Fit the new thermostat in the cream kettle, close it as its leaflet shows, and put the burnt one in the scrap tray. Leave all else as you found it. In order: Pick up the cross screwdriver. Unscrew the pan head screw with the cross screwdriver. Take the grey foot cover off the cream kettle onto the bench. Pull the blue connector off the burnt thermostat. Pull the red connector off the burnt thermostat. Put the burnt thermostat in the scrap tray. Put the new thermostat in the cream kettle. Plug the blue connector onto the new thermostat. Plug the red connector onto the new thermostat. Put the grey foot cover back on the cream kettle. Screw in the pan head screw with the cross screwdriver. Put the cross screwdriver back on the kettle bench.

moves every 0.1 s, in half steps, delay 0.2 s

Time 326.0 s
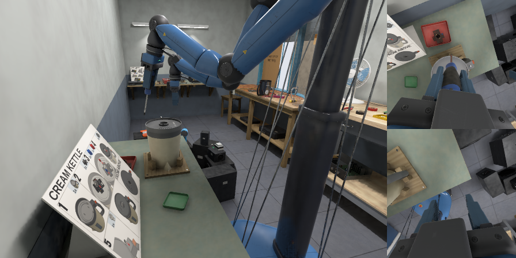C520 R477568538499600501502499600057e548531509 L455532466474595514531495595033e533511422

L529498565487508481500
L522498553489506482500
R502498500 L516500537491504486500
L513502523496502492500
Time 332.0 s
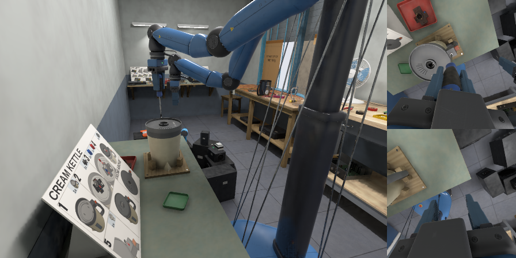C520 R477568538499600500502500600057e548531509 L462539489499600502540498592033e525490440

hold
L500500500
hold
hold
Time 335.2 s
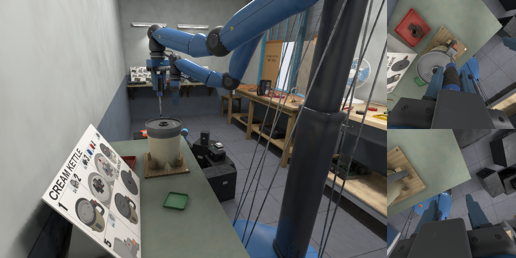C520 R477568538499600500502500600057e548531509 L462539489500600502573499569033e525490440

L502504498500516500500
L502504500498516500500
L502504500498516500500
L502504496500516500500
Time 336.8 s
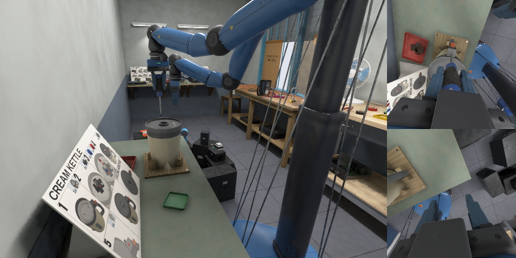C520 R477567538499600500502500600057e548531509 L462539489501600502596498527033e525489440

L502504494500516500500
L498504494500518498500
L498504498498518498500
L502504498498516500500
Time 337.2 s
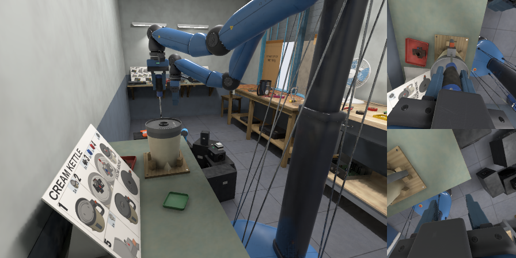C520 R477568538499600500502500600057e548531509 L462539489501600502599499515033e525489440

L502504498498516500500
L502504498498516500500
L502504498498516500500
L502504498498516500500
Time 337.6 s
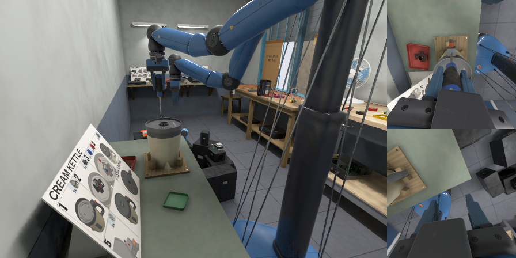C520 R477568538499600500502500600057e548531509 L462539490502600502600498502033e525489440

L498504498498516498500
L498504498498516498500
L500504498498516500500
L500504496498516500500
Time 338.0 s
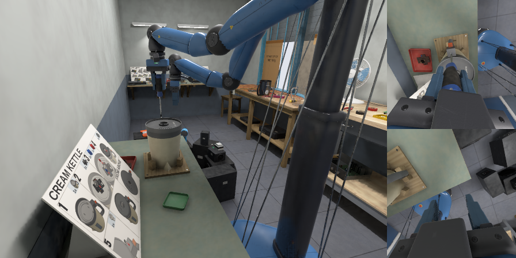C520 R477567538499600500502500600057e548531509 L462539490502600501599498490033e524488440

L500504496498516500500
L500504498498516500500
L500504498498516500500
L500504494500516500500
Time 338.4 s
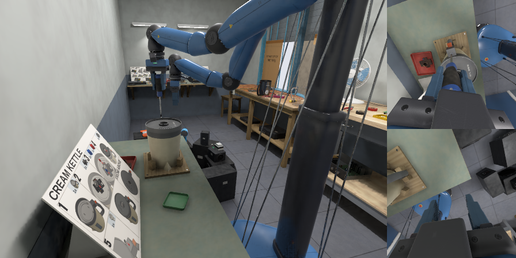C520 R477568538499600500502500600057e548531509 L462539490503600501598498478033e524487440

L500504494500516500500
L500504496498516500500
L500504496498516500500
L500504498498516500500
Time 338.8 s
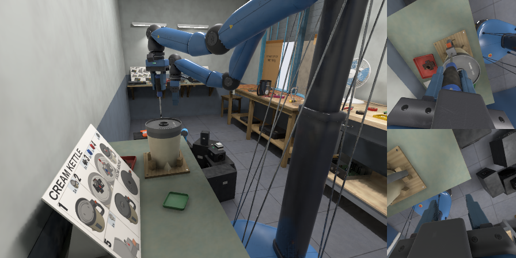C520 R477568538499600500502500600057e548531509 L462539490503600502594498466033e524488440

L500504498498516500500
L500504498498516500500
L500504498498516500500
L500504498498516500500
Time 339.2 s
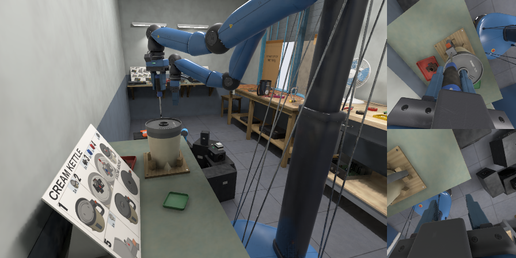C520 R477567538499600500502500600057e548531509 L462539490503600501589498455033e524487440

L500504498498516500500
L500504496498516500500
L504504496498516502500
L502504496498516502500
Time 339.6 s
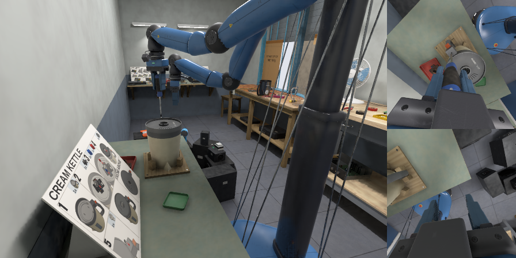C520 R477567538499600500502500600057e548531509 L462539490503600500583498445033e524487441

L500504496498516500500
L498504498498516498500
L500504496498516500500
L500504496498516500500
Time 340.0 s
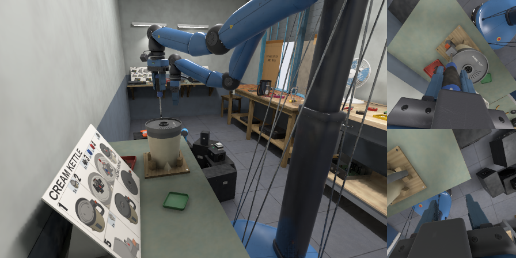C520 R477567538499600500502500600057e548531509 L462539490502600500576499435033e524488440

L500504496498516500500
L500504496498516500500
L500504496498516500500
L500504496498516500500
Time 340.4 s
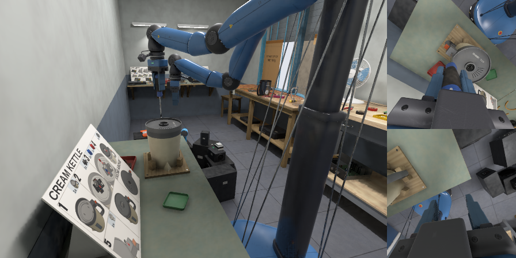C520 R477568538499600500502500600057e548531509 L462539490503600500567498426033e524487440

L500504496498516500500
L500504496498516500500
L500504496498516500500
L500504498496512500500
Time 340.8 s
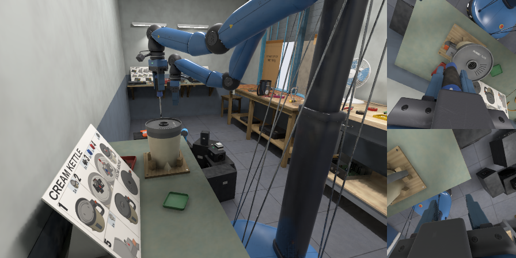C520 R477567538499600500502500600057e548531509 L462539490503600500559499419033e524488440

hold
L500504498
hold
hold
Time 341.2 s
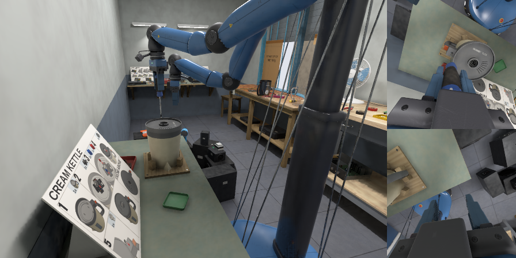C520 R477567538499600500502500600057e548531509 L462539490503600499551498414033e524487441

L500498500500500500500
L500496500
L500494500
L502492500500500502500
L502492500
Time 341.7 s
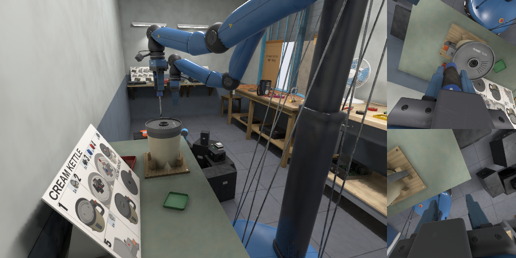C520 R477568538499600500502500600057e548531509 L462539490503600499551498414033e524487441

hold
hold
hold
L500500498502480500500
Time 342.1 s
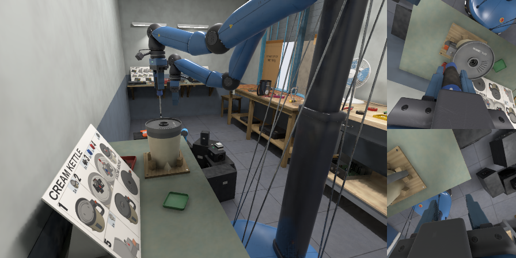C520 R477567538499600500502500600057e548531509 L462538490502600499551499414033e524487441

L500500498502446500500
L502500498500422500500
L502498498500416500500
L500498500500416500500
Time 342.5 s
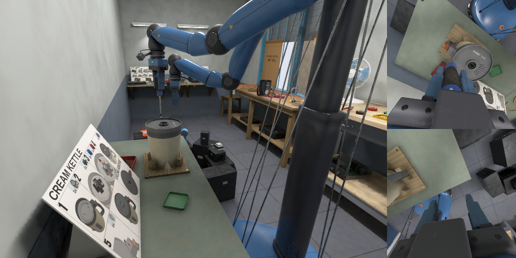C520 R477568538499600500502500600057e548531509 L462538490502600500560499420033e525488440

L500498500500414500500
L500498500500414500500
L500500500500414500500
L500498500500414500500
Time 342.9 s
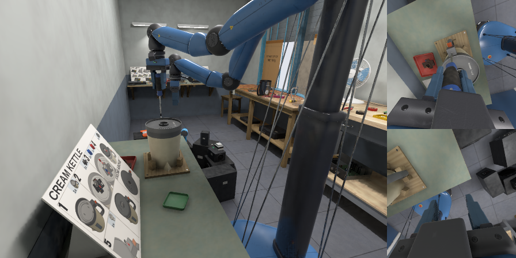C520 R477568538499600500502500600057e548531509 L462538490501600502598499480033e525489440

L502498500500414500500
L502498500500414500500
L500500500500414500500
L500500500500416500500
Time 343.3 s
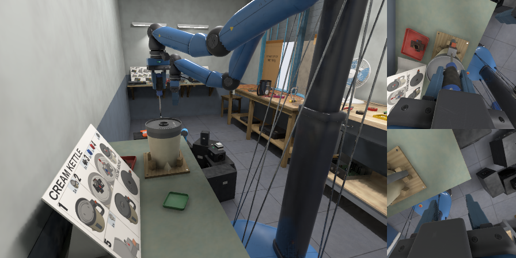C520 R477568538499600500502500600057e548531509 L462538489500600502590499544033e525490440

L500498500500416500500
L500498500500414500500
L502500500500414500500
L502500500500434500500
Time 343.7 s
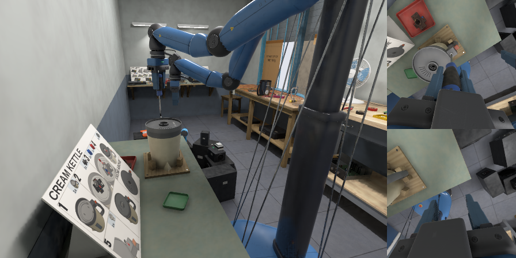C520 R477568538499600500502500600057e548531509 L462538489499600501545499589033e525490440

L500498500500468500500
hold
hold
hold
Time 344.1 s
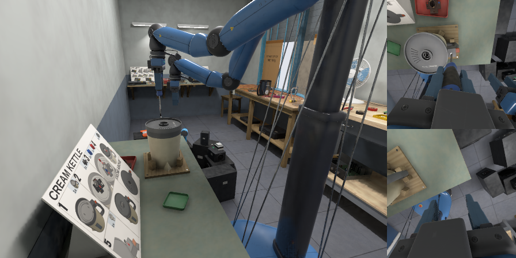C520 R477568538499600500502500600057e548531509 L463538489498600500499500600033e525489440

hold
L502500500
L502502500
L500504500
L500506500
L500506500
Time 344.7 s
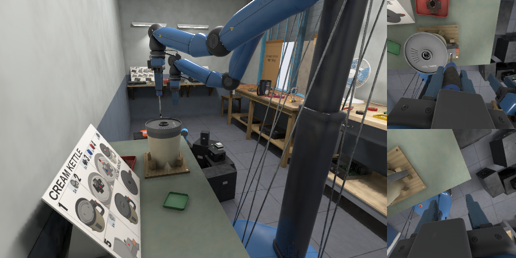C520 R477568538499600500502500600057e548531509 L463538489498600501499499600033e526490440

hold
hold
hold
hold
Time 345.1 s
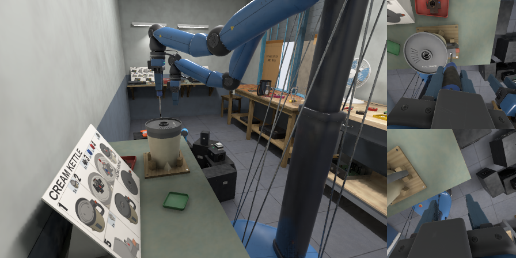C520 R477567538499600500502500600057e548531509 L463539489498600501499499600033e525489440

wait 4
L500504500
hold
hold
L500506500
hold
hold
L500498500
L500496500
L498494500
L500494500
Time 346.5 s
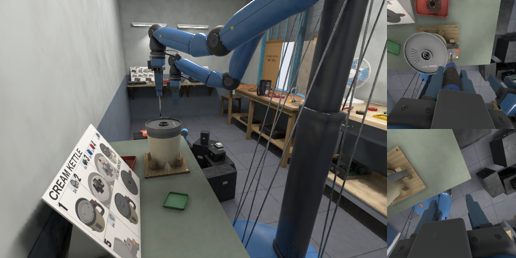C520 R477567538499600500502500600057e548531509 L463539489498600500499500600033e525489440

L502492500
hold
L500498500
hold
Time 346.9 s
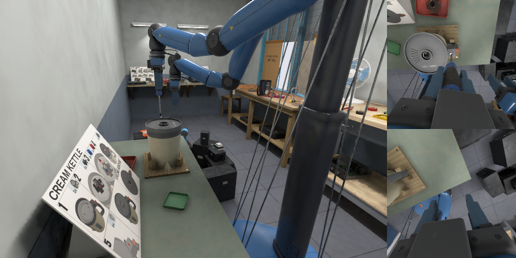C520 R477568538499600500502500600057e548531509 L462538489498600501500499600033e525489440

L500500500500482500500
L500498500500450500500
L500498498500430500500
L504498498500424502500
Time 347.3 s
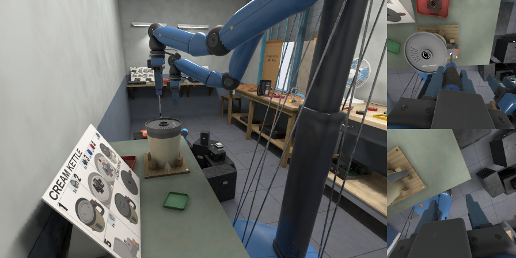C520 R477568538499600500502500600057e548531509 L462538489498600500494499600033e525489440

L504498498500440502500
L500500500500472500500
hold
hold
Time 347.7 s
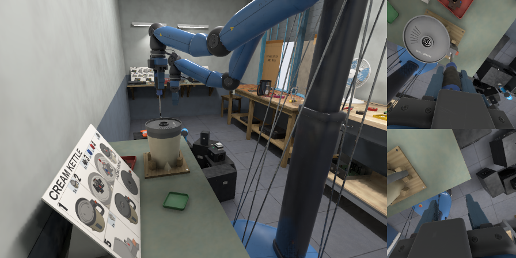C520 R477568538499600500502500600057e548531509 L463538489498600499449499586033e526490440

L500498500
hold
hold
hold
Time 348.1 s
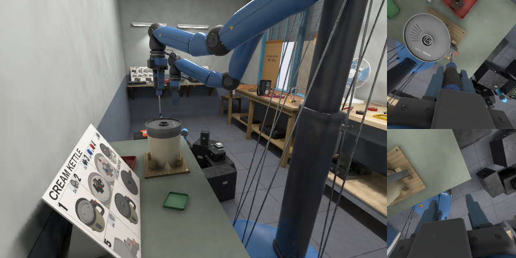C520 R477568538499600500502500600057e548531509 L463538489498600499444499583033e525489441

hold
L502498500
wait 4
L500502500
L500504500
L502504498
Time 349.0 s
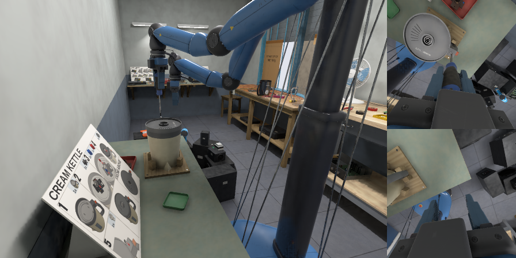C520 R477568538499600500502500600057e548531509 L463538489498600499444499583033e525489441

L502504498
L500506500
L500506500
hold
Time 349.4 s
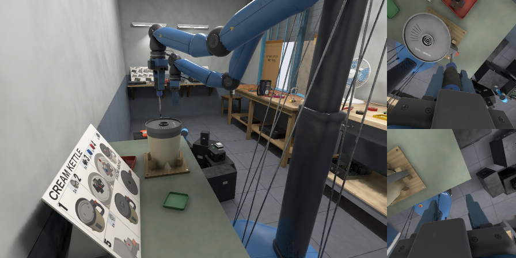C520 R477568538499600500502500600057e548531509 L463539489498600499444499583033e526489440

hold
hold
hold
hold
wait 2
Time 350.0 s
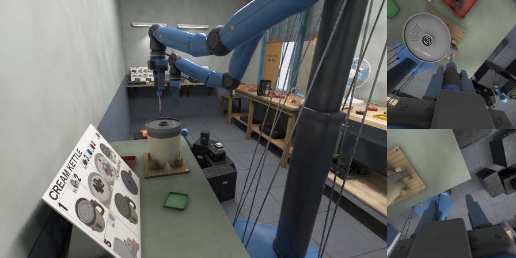C520 R477567538499600500502500600057e548531509 L463539489498600499444500583033e525489440

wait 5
L500504500
hold
hold
L500498500
L500496500
L500494498502500500500
L500492498
L502494496502500500500
hold
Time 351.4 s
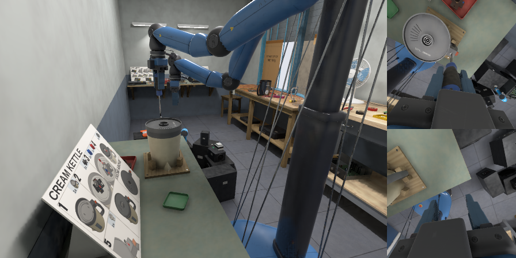C520 R477568538499600500502500600057e548531509 L463538489498600500444499583033e526490440

hold
hold
hold
hold
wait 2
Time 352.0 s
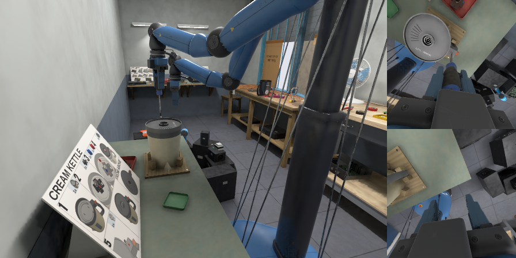C520 R477568538499600500502500600057e548531509 L463537488498600501444498583033e526490440

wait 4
L500498502
hold
L500498502
hold
hold
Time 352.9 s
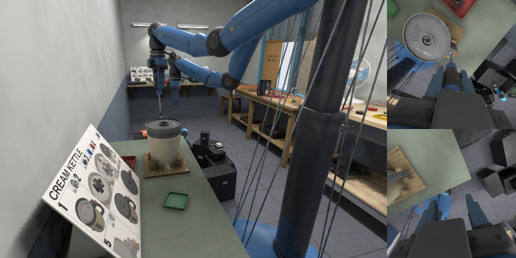C520 R477568538499600500502500600057e548531509 L463537489498600501444498583033e526490440

hold
hold
L500500500
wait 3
L502500500
L502504500
L500504500
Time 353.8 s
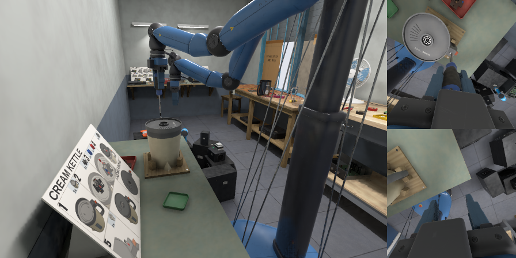C520 R477568538499600500502500600057e548531509 L463537489498600501444498583033e525490440

L500504500
L500504500
L502506498
L502506498
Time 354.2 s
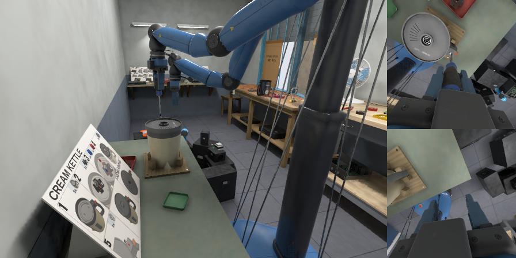C520 R477568538499600500502500600057e548531509 L463539489498600501444498583033e525490440

hold
L500506500
hold
hold
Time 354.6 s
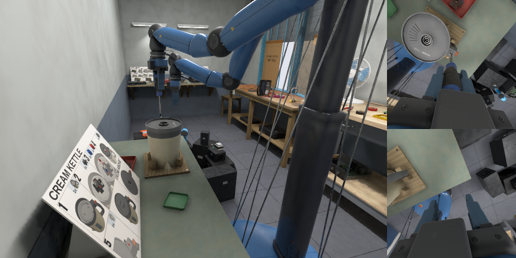C520 R477567538499600500502500600057e548531509 L463539489498600501444498583033e526490440

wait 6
L498498500
L498496500
L500494500
L502494500
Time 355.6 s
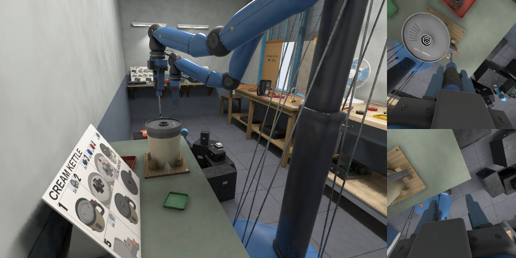C520 R477568538499600500502500600057e548531509 L463538489498600501444498583033e525489440

L502494500
hold
hold
hold
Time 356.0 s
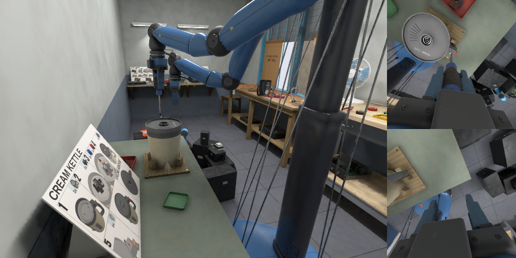C520 R477568538499600500502500600057e548531509 L463538489498600501444498583033e525489440

L500500500500516500500
L500498500500544500500
L502498500500562500500
L502498500500566500500
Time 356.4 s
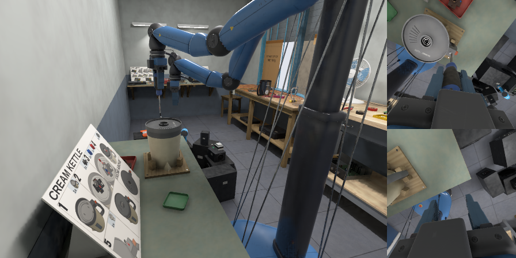C520 R477568538499600500502500600057e548531509 L462538489498600501452498588033e525489440

L502498500500552500500
L500498500500526500500
hold
hold
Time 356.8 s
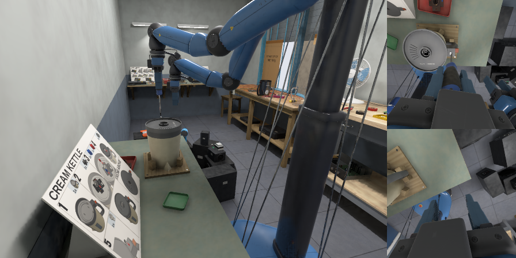C520 R477568538499600500502500600057e548531509 L462537489499600502492498600033e525489440

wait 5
L502500498
hold
hold
hold
